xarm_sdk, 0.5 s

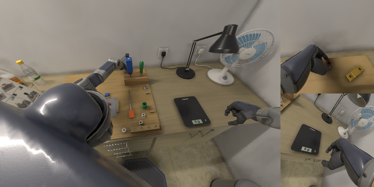R 519 -127 177, 0 0 -100, 86 50 0, 17, tips 15 24 125, 15 69 126, 6 43 74, -10 40 66, -22 40 59. L 599 634 38, 44 -22 -87, -46 -89 -1, 5, tips 15 -31 124, 16 -58 126, 7 -44 66, -10 -41 59, -22 -41 53. Base. Head 40 50. Camera 92 51 609, 49 41 -77, 64 -76 0
right.set_servo_cartesian([519.2, -126.6, 177.1, -179.9, 0.2, 120.2])
right.set_gripper_position(150)
right.move_thumb(14.8, 24.3, 124.8)
right.move_index(14.9, 69.3, 125.8)
right.move_middle(6.4, 43.1, 73.9)
right.move_ring(-10.2, 40.4, 65.9)
right.move_little(-21.8, 39.5, 59.4)
left.set_servo_cartesian([598.7, 633.8, 38.2, -179.5, -29.7, -27.3])
left.set_gripper_position(47)
left.move_thumb(15.1, -30.9, 124.4)
left.move_index(15.7, -58.2, 125.7)
left.move_middle(6.8, -44.0, 65.6)
left.move_ring(-10.0, -41.1, 58.7)
left.move_little(-21.7, -40.5, 53.1)
base.move(0.0, 0.0, 0.0)
head.move(40.1, 49.9)

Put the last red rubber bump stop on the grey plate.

right.set_servo_cartesian([519.0, -126.6, 190.4, -180.0, 0.1, 120.2])
right.set_gripper_position(147)
right.move_thumb(15.2, 24.1, 124.9)
right.move_index(14.8, 69.2, 125.9)
right.move_middle(6.3, 43.2, 74.1)
right.move_ring(-10.2, 40.4, 66.0)
right.move_little(-21.3, 39.5, 59.1)
left.set_servo_cartesian([598.9, 633.8, 51.3, -179.6, -29.7, -27.3])
left.set_gripper_position(0)
left.move_thumb(16.1, -38.0, 122.4)
left.move_index(16.8, -50.8, 123.4)
left.move_middle(6.8, -43.9, 66.2)
left.move_ring(-10.1, -41.3, 58.5)
left.move_little(-21.3, -40.6, 53.1)
base.move(-0.1, 0.1, 0.0)
